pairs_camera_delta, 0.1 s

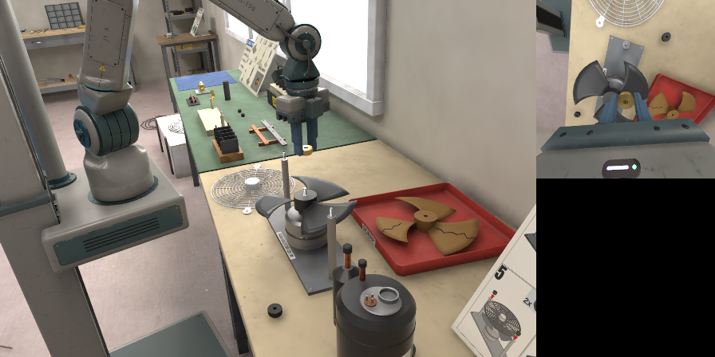R 82 -69 914, 9 89 44, 79 -33 51, 29. Camera 560, -8 -89 -44

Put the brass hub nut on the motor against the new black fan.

position x=-5 y=+26 z=-37 rotation rx=-0.9 ry=-9.3 rz=-4.6 grip=-11
